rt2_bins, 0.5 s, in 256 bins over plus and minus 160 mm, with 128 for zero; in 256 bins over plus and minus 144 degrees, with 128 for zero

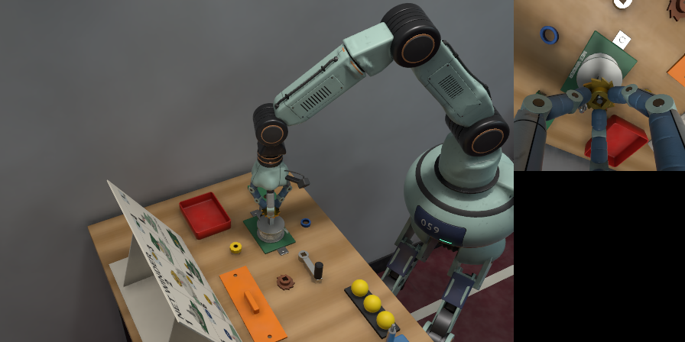R 386 -314 102, 0 1 -100, 94 -33 -1, 20, tips 0 -19 146, 17 9 146, -14 8 145. Base. Camera 1207 342 1118, -58 -49 -65, -65 76 0

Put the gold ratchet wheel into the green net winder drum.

0 128 128 119 128 128 128 245 128 128 128 128 128 128 128 128 128 128 128 128
